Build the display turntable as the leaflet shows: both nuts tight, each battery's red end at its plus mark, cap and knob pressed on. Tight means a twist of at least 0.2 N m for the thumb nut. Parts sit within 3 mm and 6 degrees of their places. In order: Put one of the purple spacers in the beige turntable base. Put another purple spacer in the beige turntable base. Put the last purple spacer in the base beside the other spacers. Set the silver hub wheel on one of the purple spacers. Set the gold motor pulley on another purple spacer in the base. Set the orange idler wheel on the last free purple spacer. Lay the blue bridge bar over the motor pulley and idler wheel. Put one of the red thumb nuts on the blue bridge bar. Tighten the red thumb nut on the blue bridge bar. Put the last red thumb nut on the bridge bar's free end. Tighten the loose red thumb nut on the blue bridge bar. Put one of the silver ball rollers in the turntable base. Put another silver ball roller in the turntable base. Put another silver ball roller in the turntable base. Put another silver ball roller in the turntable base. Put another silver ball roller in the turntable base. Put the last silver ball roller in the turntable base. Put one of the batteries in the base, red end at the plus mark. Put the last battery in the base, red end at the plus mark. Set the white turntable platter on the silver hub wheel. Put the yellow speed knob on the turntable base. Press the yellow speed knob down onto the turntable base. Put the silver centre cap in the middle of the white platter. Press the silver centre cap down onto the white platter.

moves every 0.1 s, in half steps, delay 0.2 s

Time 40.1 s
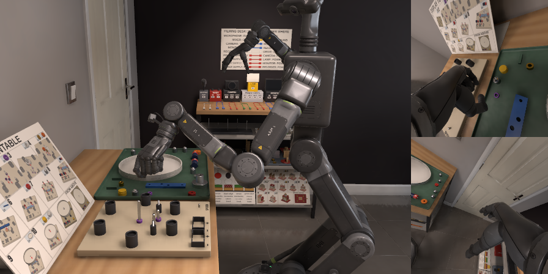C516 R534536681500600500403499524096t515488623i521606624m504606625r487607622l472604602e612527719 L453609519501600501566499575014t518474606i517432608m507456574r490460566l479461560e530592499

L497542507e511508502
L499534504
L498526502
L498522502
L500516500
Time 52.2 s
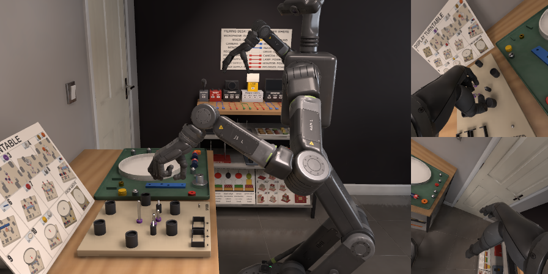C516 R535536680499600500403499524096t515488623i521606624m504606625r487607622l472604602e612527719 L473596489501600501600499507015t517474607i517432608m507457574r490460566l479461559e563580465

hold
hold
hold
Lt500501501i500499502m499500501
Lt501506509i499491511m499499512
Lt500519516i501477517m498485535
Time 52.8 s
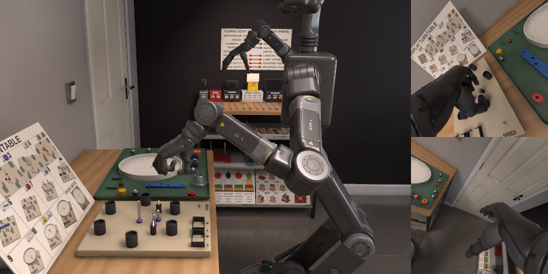C516 R534536680499600500403499524096t515488623i521606624m504606625r487607622l472604602e612527719 L474595492501600500600499503015t517474607i517432608m507457574r490460566l479461559e563580466

Lt499530515i504471513m499463546
Lt501530506i506475504m501443535
Lt499517500i506487500m502454515
Lt498508499i503495499m501473502
hold
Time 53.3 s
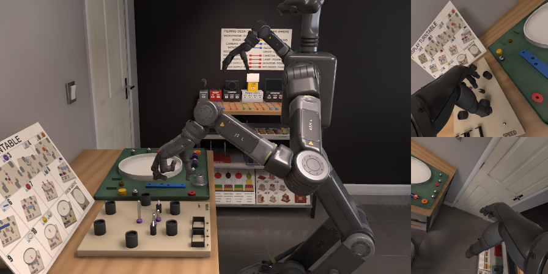C516 R534536680499600500403499524096t515488623i521606624m504606625r487607622l472604602e612527719 L474595492501600501600499503089t518507624i521397625m505410626r490460566l479461559e563580466

hold
hold
L501500506500504500500t500495501i500504500m500505499
L505500515500510500500t500490501i500509500m500511500
L509502529500518500500t500485501i501508499m500512500
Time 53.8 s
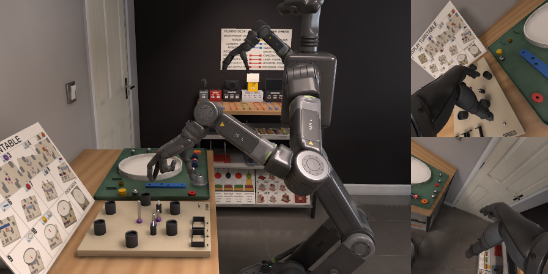C516 R534536680499600500403499524096t515488623i521606624m504606625r487607622l472604602e612527719 L474595493501600501600499502096t515511623i523400626m506395625r490460566l479461559e563580466

L514504540500526500500t499487500i501505498m500512500
L517506548500530500500t499488500i500507499m500512500
L518506552500532498500t500487500i500511500m500512500
L516508554500534498500t500494500i500512500m501511500
L514510552500534500500t500496500i500505500m501505500
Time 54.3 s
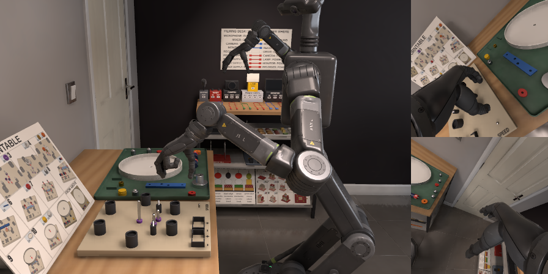C516 R535536680499600500403499524096t515488623i521606624m504606625r487607622l472604602e612527719 L478596503501600500598499480060t515490624i524414625m506415625r490460566l479461559e564580465

L512508553502534500500t500502500m500501500
L514504552502534500500t500496500i500502500m500502500r500500499
L512502553502534500500t500499500m500502500r500501500
L513504550500532500500t500498500i500501500r500501500
L515506550500528500500t500494499i500504500m500503499r500500498l500500499
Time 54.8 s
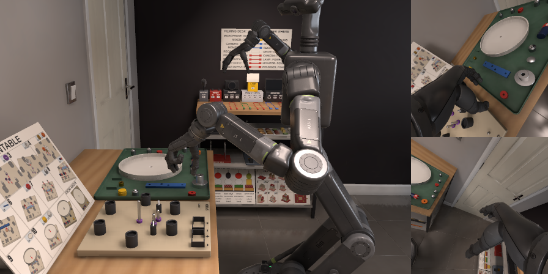C516 R534536680499600500403499524096t515488623i521606624m504606625r487607622l472604602e612527719 L482598516501600500587499451048t515485624i524422625m506422625r490460566l479461559e562579465

L518512552502526500500t500499500i500501500m500499500r500499500l500500501
L522516553502522500500m500499500l500500501
L526520554500518500500
L527522556500516500500i500499500
L524522554502516500500
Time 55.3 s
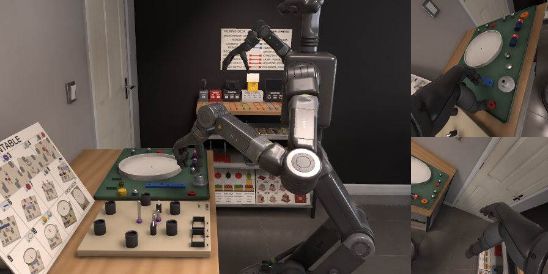C516 R534536680499600500403499524096t515488623i521606624m504606625r487607622l472604602e612527719 L487602530501600499574498433046t515484624i524423625m507422625r490459566l479461560e559580466

L519522545502514500500
L514522534500510500500
L508520519
L503520507500502500500
L500516502
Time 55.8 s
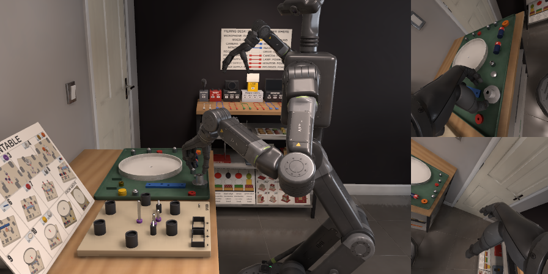C516 R534536680499600500403499524096t515488623i521606624m504606625r487607622l472604602e612527719 L492607540501600499567499426046t515484624i524422625m507422625r490459566l479461560e558583469

L498510498
L498504498
hold
hold
L500502500
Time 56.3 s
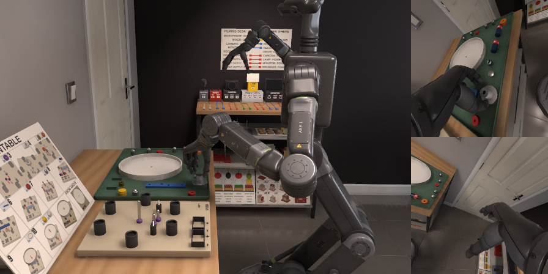C516 R534536680499600500403499524096t515488623i521606624m504606625r487607622l472604602e612527719 L492610540501600499566499425046t515484624i524422625m507422625r490459566l479461560e559584469

L500508498
L498514498
L498518498
L498518500
L500518500
L500514500
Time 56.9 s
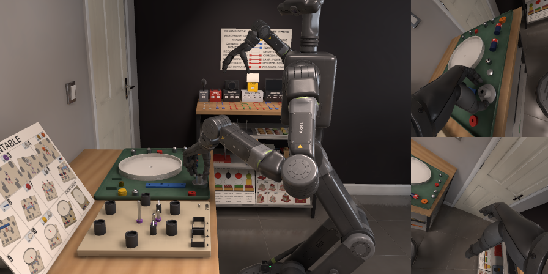C516 R534536680499600500403499524096t515488623i521606624m504606625r487607622l472604602e612527719 L492614540501600499566499425046t515484624i524422625m507422625r490459566l479461560e561585470

L500510498
L500504498
hold
hold
Lt500497500i500503500m500503500
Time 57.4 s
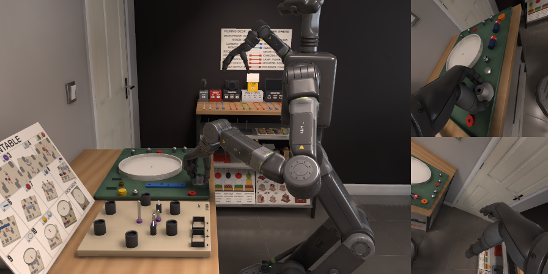C516 R535536680499600500403499524096t515488623i521606624m504606625r487607622l472604602e612527719 L493616540501600499567499425046t515484624i524422625m507422625r490459566l479461560e562585470

Lt500495500i500505500m500505500
Lt500495500i500505500m500505500
Lt500495500i500505500m500505500
Lt500496500i500505500m500505500
Lt500496500i500505500m500505500
Lt500496500i500505500m500505500
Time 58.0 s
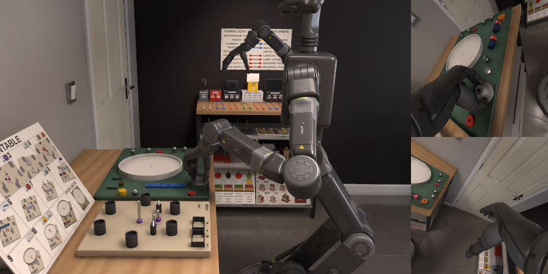C516 R534536680499600500403499524096t515488623i521606624m504606625r487607622l472604602e612527719 L493616540501600499566499425032t515477625i524430625m507430625r490459566l479461560e562585470

Lt500495500i500505500m500505500
Lt500495500i500505500m500505500
Lt500499500i500501500m500505500
Lt500496499i500502499m500501499
Lt501489497i499505498m500503498r500500498l500500498
Lt501486496i499506498m499504497r500500497l501500497
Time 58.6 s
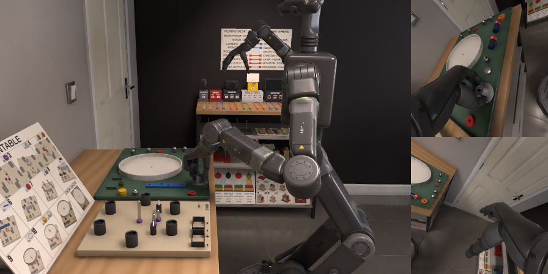C516 R534536680499600500403499524096t515488623i521606624m504606625r487607622l472604602e612527719 L493616540501600499567499425023t515474625i524435626m507437626r490459566l479461560e562585470

Lm499505498r500500497
Li499507499r500500497l501499497
Li499507498m500506498r500500497
L498496500t501488497r500500497l500500498
L498490500t501487497i499508498r500500497l500500498
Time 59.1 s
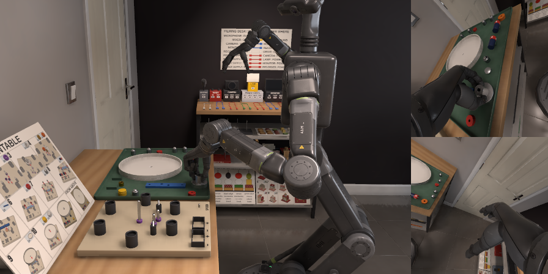C516 R534536680499600500403499524096t515488623i521606624m504606625r487607622l472604602e612527719 L493616540501600499567499425020t515471624i524435625m506436625r490459562l479460556e562585470

L496478499l500500498
L493468497t502486496r500499497l500499498e486496499
L487456494l500499498
L479448486t502484495i498509497m500507497
L469442475t502483495r500499499l500499499
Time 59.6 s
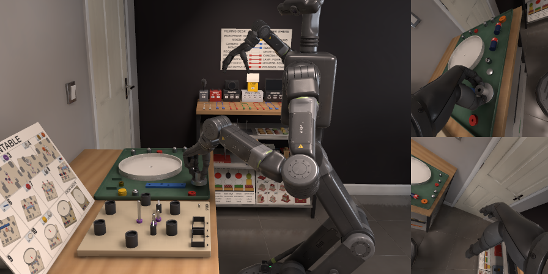C516 R534536680499600500403499524096t515488623i521606624m504606625r487607622l472604602e612527719 L492611540501600499566499425020t515471624i524436626m506437625r490459558l479459553e559584469

L461438465l500499499
L457442453r499499499
L456454441500496500500
L459470430500494500500e497478484
L463484423500494500500
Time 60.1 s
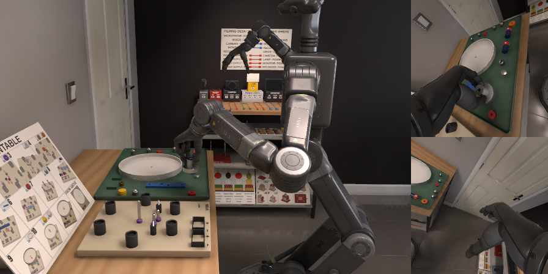C516 R534536680499600500403499524096t515488623i521606624m504606625r487607622l472604602e612527719 L483597531501600499567499425020t515471624i524436625m506437625r490458556l478458551e552576465

L463494419500494500500
L461496420500492500500
L459494422500492500500
L459492422500492500500
L458492418498494500500
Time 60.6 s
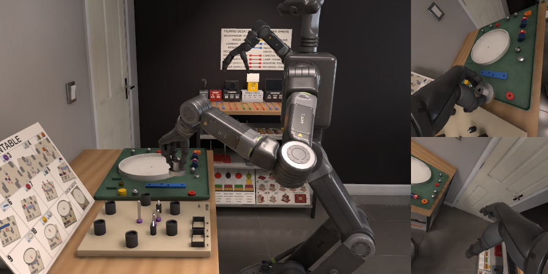C516 R534536680499600500403499524096t515488623i521606624m504606625r487607622l472604602e611527719 L473593511501600500571499430020t515471624i524436625m506437625r489458556l478458551e553572462

L458494418498494500500
L457492421500492500500
L457492423500492500500
L459490424498492500500
L464490425498494500500
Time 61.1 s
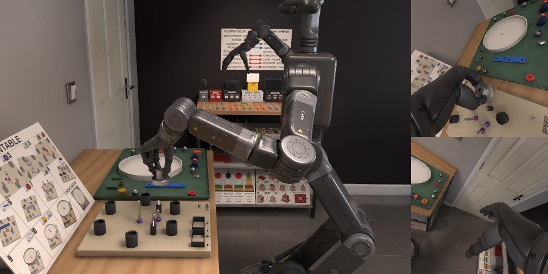C516 R534536680499600500403499524096t515488623i521606624m504606625r487607622l472604602e611527719 L463592490501600500576499435020t515471624i524436625m506437625r489458556l478458551e550567460

L469492433498496500500
L475498442500496500500
L481502453
L483504464
L488504478498500500500
